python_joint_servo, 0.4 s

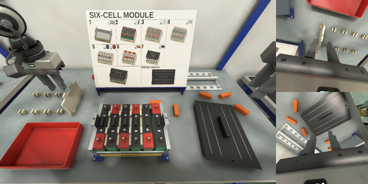R joints 128 79 -107 125 -73 102 -17, 320 -320 217, 0 0 -100, -90 44 0, 36. L joints 125 63 -124 114 -77 83 46, 391 289 149, 0 0 -100, -1 100 0, 28. Torso joints 411. Base. Head 0 49. Camera 118 0 432, 66 0 -75, 0 -100 0
right.servo_j([2.229, 1.375, -1.866, 2.177, -1.267, 1.789, -0.298])
right.gripper.move(0.036)
left.servo_j([2.179, 1.104, -2.156, 1.996, -1.340, 1.442, 0.807])
left.gripper.move(0.028)
torso.move(0.411)
base.move(0.000, 0.000, 0.000)
head.move(0.000, 0.851)

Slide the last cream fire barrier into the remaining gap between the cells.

right.servo_j([2.229, 1.374, -1.866, 2.177, -1.268, 1.789, -0.298])
left.servo_j([2.162, 1.103, -2.162, 1.999, -1.360, 1.423, 0.812])
